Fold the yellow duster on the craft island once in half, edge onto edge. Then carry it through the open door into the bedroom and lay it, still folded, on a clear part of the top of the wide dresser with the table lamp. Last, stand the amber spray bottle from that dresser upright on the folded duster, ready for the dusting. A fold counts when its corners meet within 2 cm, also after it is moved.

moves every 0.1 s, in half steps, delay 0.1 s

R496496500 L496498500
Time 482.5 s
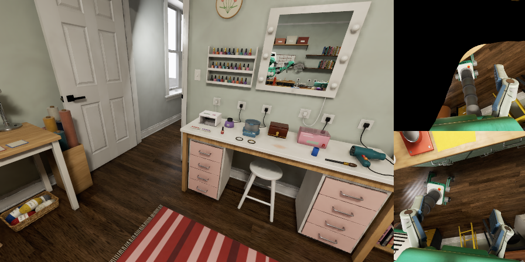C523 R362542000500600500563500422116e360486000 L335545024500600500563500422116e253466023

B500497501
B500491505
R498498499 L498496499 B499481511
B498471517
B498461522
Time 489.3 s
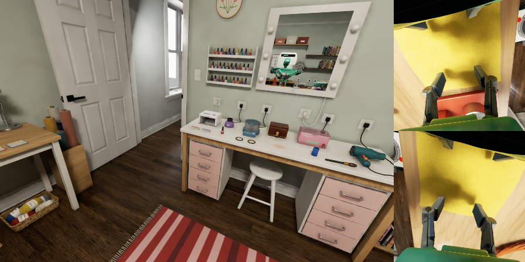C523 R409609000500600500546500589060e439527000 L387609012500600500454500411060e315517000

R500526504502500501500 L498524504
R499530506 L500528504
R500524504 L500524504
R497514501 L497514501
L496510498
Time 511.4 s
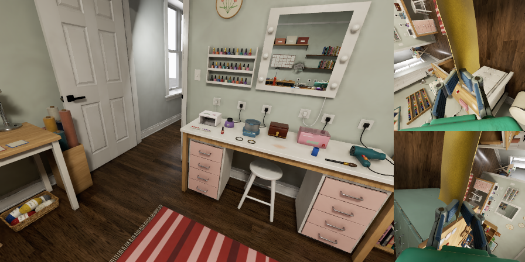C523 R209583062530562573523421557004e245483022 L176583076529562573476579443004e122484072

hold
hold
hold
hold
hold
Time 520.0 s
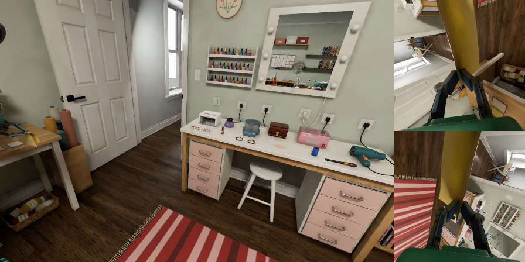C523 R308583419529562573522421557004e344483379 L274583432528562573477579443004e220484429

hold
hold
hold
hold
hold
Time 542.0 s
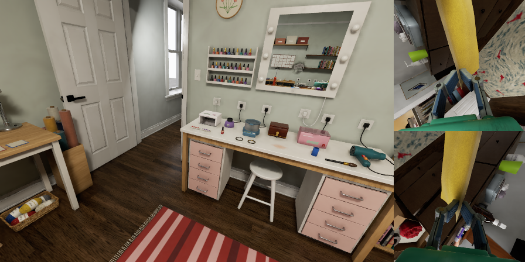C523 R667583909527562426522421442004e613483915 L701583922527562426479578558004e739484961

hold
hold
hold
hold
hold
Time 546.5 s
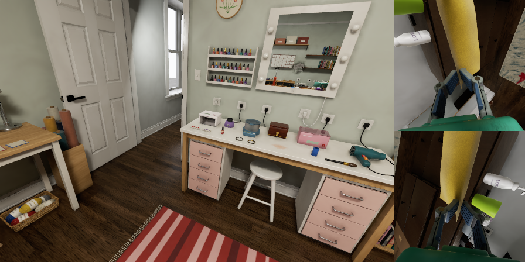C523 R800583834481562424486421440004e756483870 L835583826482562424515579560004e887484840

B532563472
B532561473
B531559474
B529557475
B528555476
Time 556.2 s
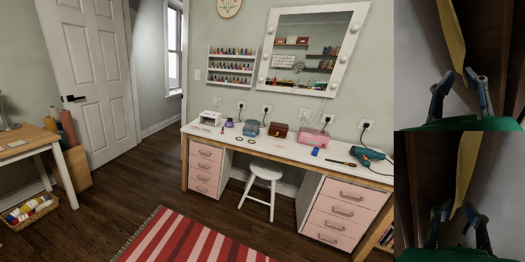C523 R830593728463556426475417450024e812503816 L863593712463556426525583550024e939498752

R506496520 L507496518e506504496
R513494534 L514494532e511500496
R520490544 L521492546
R524482550503500499500 L523482552503500499500
R523472552506500496500e492470512 L523472552508500497500
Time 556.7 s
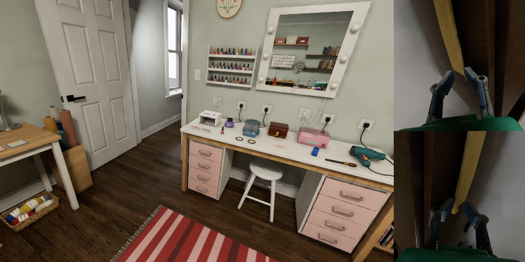C523 R834592735463556426476417450024e812499818 L866592719463556426525583550024e941496752

R523456552512500492500e487456520 L523454552514500493500
R523442552517500490500e488442527 L523440552517500490500
R521438546519500491500e490440528 L520438548517500490500
R519446541517500492500e491452525 L517446540517500492500
R511462529511500494500e494468519 L509462528511500494500
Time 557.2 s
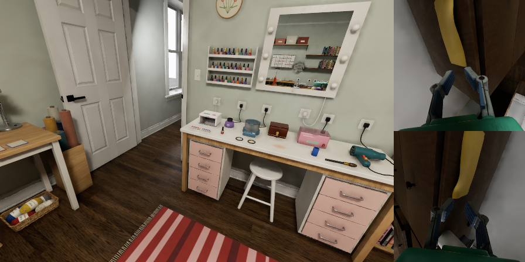C523 R840578748468568434470427439024e809485824 L873578732467568434530573561024e948480757

R507478518508500497500e495484511 L505478518506500496500
R503488508 L502490510503500497500
hold
hold
hold
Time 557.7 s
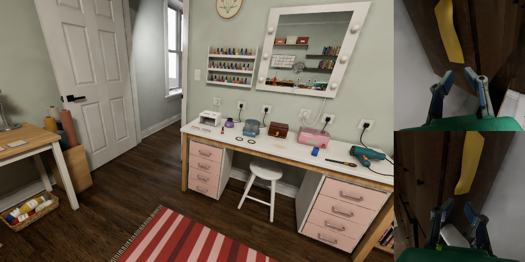C523 R841576750469571436469429437024e809482826 L874576734469571437532570563024e949476759

R492498512498504499540 L512494499500500500540
R485498524495510496540 L525492493500500500540
R473498541492518492540 L547486488500500500540
R461498557489526491540 L563484482500500500540
R449498576486536487540e456502520 L576480477500500500540
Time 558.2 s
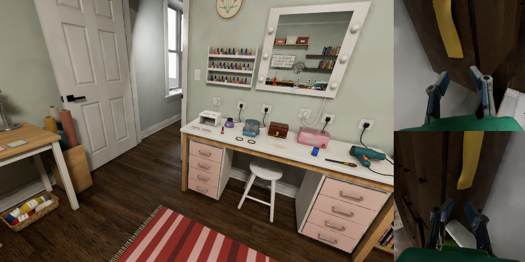C523 R836576757465569437459428444044e805481828 L882574731469571437532570564064e958474758

R440500587483542484540e447506525 L581482475500500500540
R435502592481544483540e447508527 L581482475500498500540
R433500593480544485540e446508528 L580482477498498499540
R429500591480546485540 L579480476498500499540
R424500587480546485540 L572482480500500500520
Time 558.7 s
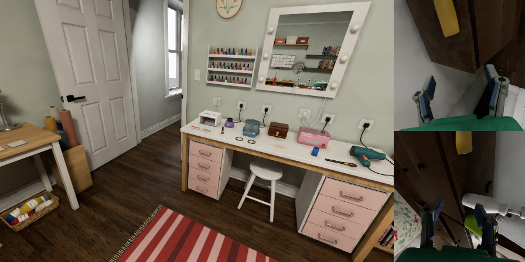C523 R820576780451565442433429478067e791482836 L904570724468571437531571563113e982473761

R420502583480544485540 L555486485
R415500578479544488530e435518543 L533490490
R408500575475544491500e436524546 L512492497
R400500572475542493500e436524555
R396500568474542495500e435524563
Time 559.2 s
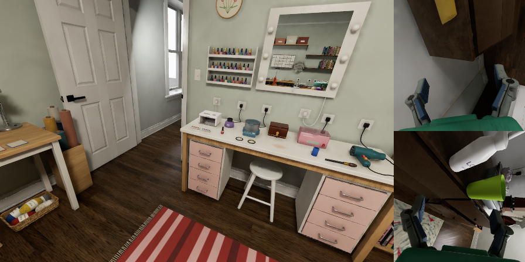C523 R798577799437560450425437519116e775486849 L912568721468571437531570564116e991472764

R395496565474544495500
R394496562472544494500
R393496560472542494500 L501498503
R391498559473542497500e443528593
R392498555473542497500
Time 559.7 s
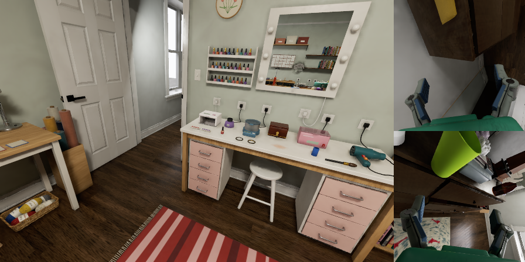C523 R770577815423553463437451560116e759492871 L912568721469571437531571564116e991472764

R390498552474542495500
R388496545474540495500
R386496541473534497500
R382496535475524498500
R375496530478516499500e486538601
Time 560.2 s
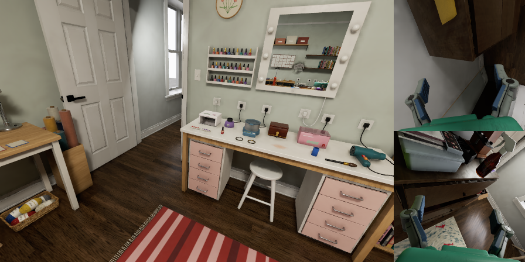C523 R737577827416549477461473588116e751499898 L912568721469571437531570564116e991472763

R371496524480512500500e491542594
R372498518479510502500
R372498513478510501500
R371496509478510501500
R374494508480510500500
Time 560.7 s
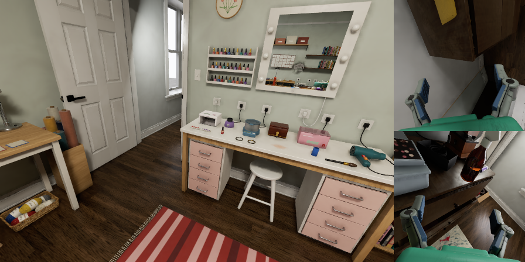C523 R702578831414545478470490595116e750509916 L911568721469571437531571564116e991472764

R388494505482508501500
R409494503484506502500
R437494503488504501500
R462492501493502501500
hold
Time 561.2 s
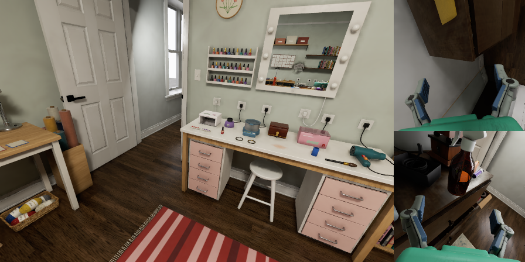C523 R684578833412543477475500597116e750511916 L911568721469571437531570564116e991472763

R501492498
hold
R503494499
hold
hold
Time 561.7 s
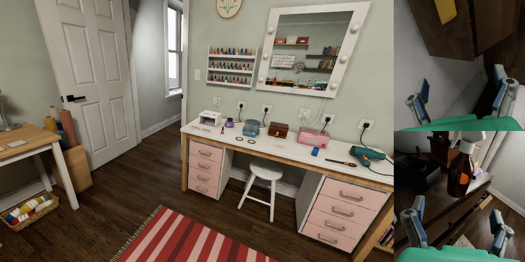C523 R683578832412542477475500597116e750511916 L911568721469571437531570564116e991472763

R504494500 L504498500
R507494499 L507498499
hold
L505496498
hold
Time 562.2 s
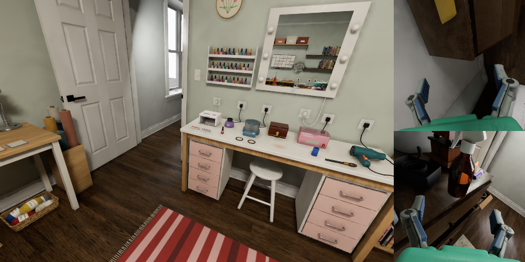C523 R684578832412542477475500597116e750511915 L912568721469571437531571564116e992473764

hold
R494496499
R483496495
R464498488
R446502483
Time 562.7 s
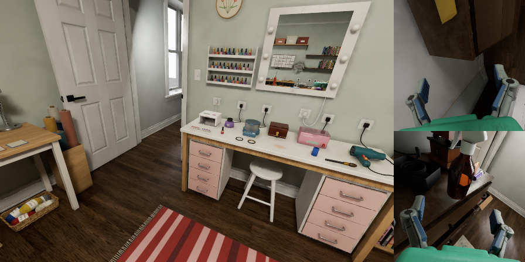C523 R678578830412542477475500597116e750510912 L912568721469571437531571564116e992472764

R435504480
R428504479
R426502478
R426502478
R430502480
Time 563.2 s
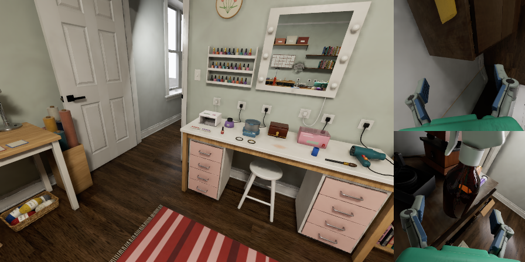C523 R658581825412542477475500597116e749511896 L912568721469571437531570564116e992472764

R438502481
R456498487
R475496493 L504498502
R490494498
hold
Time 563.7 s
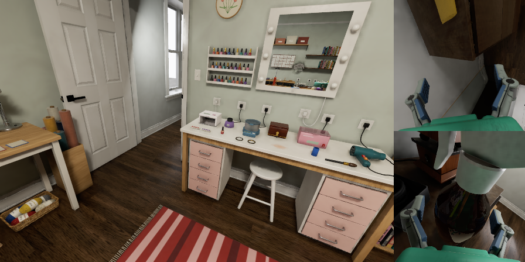C523 R649581822412542477475500597116e749515886 L912568721469571437531571564116e992472764

hold
R505496504
hold
R503496503500500500460
R504494502500500500460
R504494502500500500460
hold
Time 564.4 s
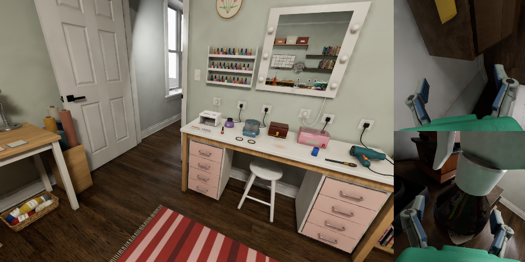C523 R649581822412543477475500597116e749515886 L912568721469571437531570564116e992473764

R504496502499500502460
hold
R504496502500500500500
hold
hold
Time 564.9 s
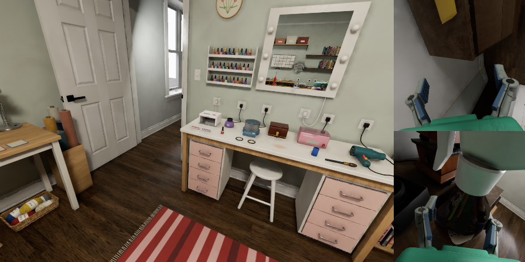C523 R649581822412542477475500597082e749515886 L912568721469571437531571564116e992473764

R504496502500500500490
hold
hold
hold
R504484500
R508470501
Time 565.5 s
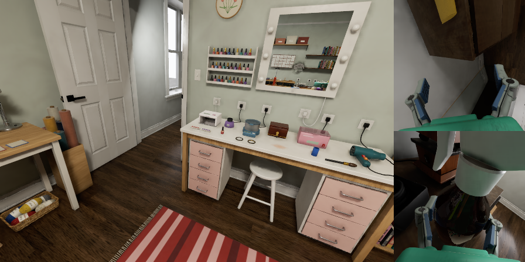C523 R649581822412543477475500597081e749515886 L912568721469571437531570564116e992473764

R519452506499502502500
R539448515499504502500
R573460528500508500500
R600478542500510500500
R617490547500512500500
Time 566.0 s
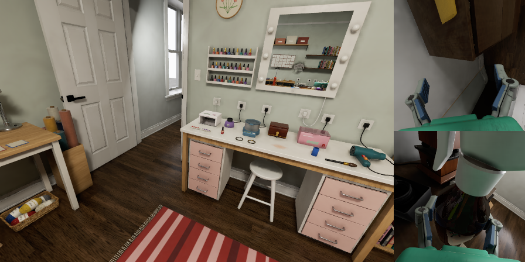C523 R662574827411542481479500598081e749507900 L912568721469571437531570564116e992473764

R619494546500514500500
R621494543500516500500
R623494539499514502500
R625492529499514502500
R628492517500512500500 L504498502
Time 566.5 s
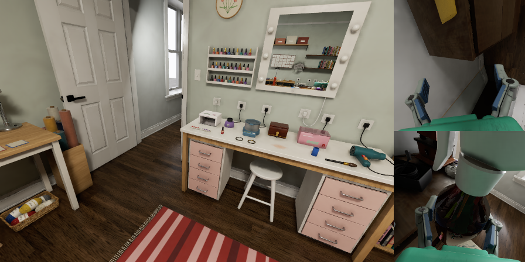C523 R696574837409542493492500600081e750507914 L912568721469571437531571564116e992473764

R631492501500502500500
R629494490500490500500e499496487
R626494477500486500500e498490464
R624494467500486500500e499480438
R624492457500484500500e503474414
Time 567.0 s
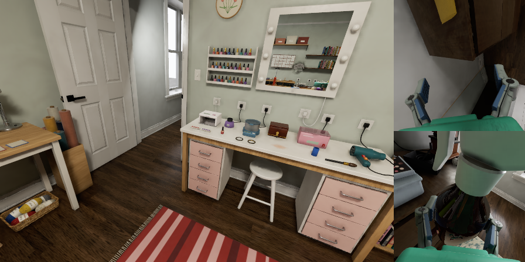C523 R728574832410542485484501599081e750504908 L912568721469571437531571564116e992472764

R626494453500484500500e505478404
R626494453500484500500
R623494454500484500500
R622494451500484500500e536474369
R623494450500484500500e547474363
